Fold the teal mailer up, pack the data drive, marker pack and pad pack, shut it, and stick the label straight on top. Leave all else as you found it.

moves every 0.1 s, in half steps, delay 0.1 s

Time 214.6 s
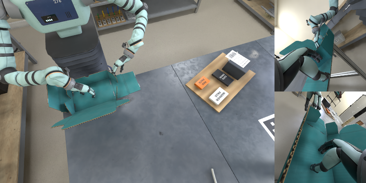C561 R427678344500600500599500483047t513509605i518569605m503569605e333646356 L468672377474592471560539570047t513491604i518431605m504431605e504639476

L488492480503514497500
Rt501501500 L489494482503514497500
L490494484503514497500
L488494487503514497500
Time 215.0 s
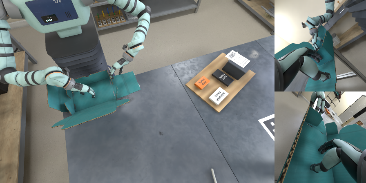C561 R427677344500600500599500483047t513509605i518569606m503569606e333646356 L466671373474593476568536564047t513491604i518431605m503431605e509639467

L486496487503512497500
Ri500501499 L484498488501512498500m500501500
L484498488501512498500i500498500
Rm500505501 L483498490502512499500
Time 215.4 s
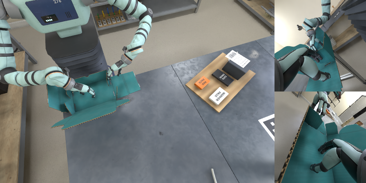C561 R427678344501600500599499483047t513509604i518569606m503569605e333646356 L463671370474594481575533557047t513491604i518432605m503430605e511638460

L481498491502512499500
L481498493501510498500
L480498495501510498500i499498500e497510480
L482498496
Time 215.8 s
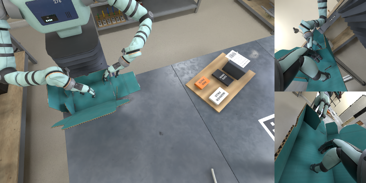C561 R427678344500600500599500483047t513509604i518570605m504569605e333646356 L460671368473595484580531551047t513491604i518432605m503431605e511639454

L491498498500504500500
Ri500499501 Li500498500
R498516501 Li501498500
Rt500501501m499504502
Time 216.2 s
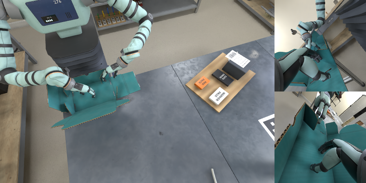C561 R427678344500600499599500484047t513509604i518570605m504569605e333646356 L457671368473595485582531548047t513491604i517431605m503431605e511640452

hold
hold
Rm499505501 L499500498
hold
